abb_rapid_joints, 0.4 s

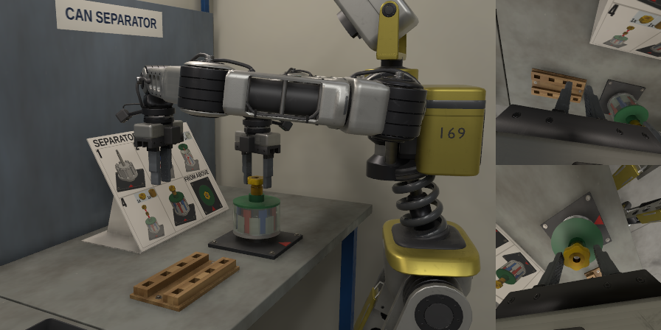R joints 93 42 -93 126 -88 88 28, 334 -123 979, 0 0 -100, -83 56 0, 56. L joints 97 15 -93 72 96 -91 -140, 514 50 1017, 0 0 -100, -29 -96 0, 24. Torso joints 431. Base. Camera 114 1056 1248, 20 -96 -19, -98 -20 0
T_ROB_R: MoveAbsJ [93.3,42.0,-92.9,126.0,-88.3,88.2,28.3], vmax, fine, tool0;
T_ROB_R: g_MoveTo 56.3;
T_ROB_L: MoveAbsJ [96.6,15.0,-92.6,72.1,96.3,-91.2,-140.1], vmax, fine, tool0;
T_ROB_L: g_MoveTo 24.1;
Set_torso [430.9];
Set_base [0.0,0.0,0.0];

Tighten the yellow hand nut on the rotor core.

T_ROB_R: MoveAbsJ [92.9,41.9,-92.5,126.1,-88.6,88.5,-21.6], vmax, fine, tool0;
T_ROB_L: MoveAbsJ [96.7,15.0,-92.5,72.1,96.3,-91.2,-140.1], vmax, fine, tool0;
Set_base [0.1,0.0,0.0];
